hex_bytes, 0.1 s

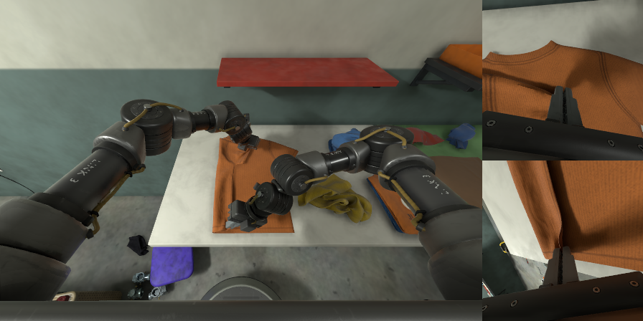R -35 565 215, -56 83 0, 83 56 1, 3. L 40 558 581, 23 84 50, 91 0 -42, 3. Base. Head 0 49. Camera 1392, 0 75 66, 100 0 0

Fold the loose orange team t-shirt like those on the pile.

800800800800800800EF07FF800806800800800D8E800800800800800
